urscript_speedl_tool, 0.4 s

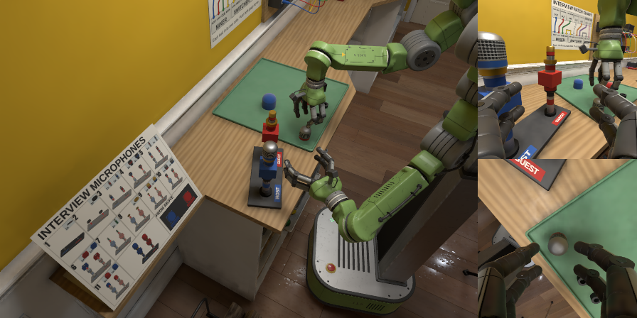R 251 837 916, 0 100 -1, -48 1 88, 46, tips 18 -31 147, 18 31 147, -18 31 147, -18 -31 147. L 199 787 669, -45 0 90, 90 0 45, 97, tips 18 56 147, 18 -57 147, -18 -56 147, -18 56 147. Base. Camera 946, 0 76 65, 100 0 0

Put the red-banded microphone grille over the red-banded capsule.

speedl(in_tool([-0.013, 0.000, 0.127, 0.00, 0.00, 0.00]), a=5) # right
rq_move(162) # right
set_thumb([0.000, 0.000, 0.000]) # right
set_index([0.000, 0.000, 0.000]) # right
set_middle([0.000, 0.000, 0.000]) # right
set_ring([0.000, 0.000, 0.000]) # right
speedl(in_tool([0.000, 0.000, 0.000, 0.00, 0.00, 0.00]), a=5) # left
rq_move(59) # left
set_thumb([0.000, 0.000, 0.000]) # left
set_index([0.000, 0.000, 0.000]) # left
set_middle([0.000, 0.000, 0.000]) # left
set_ring([0.000, 0.000, 0.000]) # left
set_base([0.000, 0.000, 0.000])
